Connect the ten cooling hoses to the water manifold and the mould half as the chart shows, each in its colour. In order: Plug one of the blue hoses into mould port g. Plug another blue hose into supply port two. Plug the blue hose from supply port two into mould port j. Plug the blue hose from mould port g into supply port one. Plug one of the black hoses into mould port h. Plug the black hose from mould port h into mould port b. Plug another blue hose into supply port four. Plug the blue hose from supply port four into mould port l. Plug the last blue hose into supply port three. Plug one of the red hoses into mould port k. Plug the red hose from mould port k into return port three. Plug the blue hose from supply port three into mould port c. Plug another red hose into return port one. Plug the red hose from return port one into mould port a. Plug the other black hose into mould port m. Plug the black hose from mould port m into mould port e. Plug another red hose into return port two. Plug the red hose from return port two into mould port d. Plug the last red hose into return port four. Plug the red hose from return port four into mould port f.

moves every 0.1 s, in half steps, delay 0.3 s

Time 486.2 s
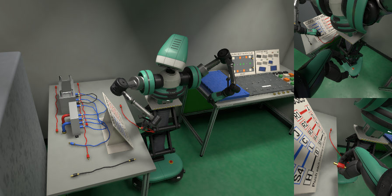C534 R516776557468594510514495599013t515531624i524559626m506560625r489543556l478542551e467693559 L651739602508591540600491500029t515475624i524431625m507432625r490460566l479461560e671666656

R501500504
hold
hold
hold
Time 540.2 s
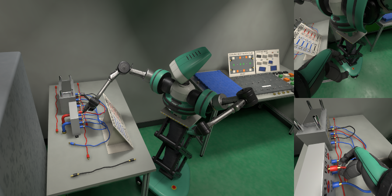C534 R396779600441581494514518597008t515527625i524550626m507551627r490540566l478539559e471691625 L600739498539591513549491413029t515475624i524431625m507432625r490460566l479461560e657666507

hold
Rt501512497i500498499m499492496r500500497l500500498
Rr500501498l500501498
R490502497
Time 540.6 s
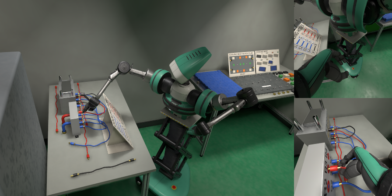C534 R396779599441581494514518597005t514529625i523547625m507551627r490540564l479539557e471691625 L600739498539591513549491413029t515475624i524431625m507432625r490460566l479461560e657666507

R483504494r500501499
R479504491m500492497
R475504489
R473506488
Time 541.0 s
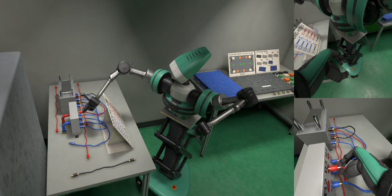C534 R395779599442581494514518597004t514530625i523547624m506551626r490541561l479540555e471692624 L600739498539591513549491413029t515475624i524431625m507432625r490460566l479461560e657666507

R473506488
R473502488
R476500487
R473498488
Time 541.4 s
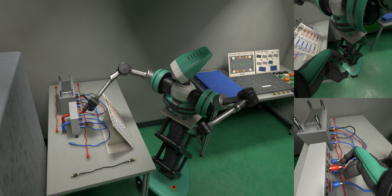C534 R395779599442581494515517597003t513531624i524547624m507552626r490541561l479540555e471693622 L601739498539591513549491413029t515475624i524431625m507432625r490460566l479461560e657666507

R473498492
R473500494
R474504496
R477506493
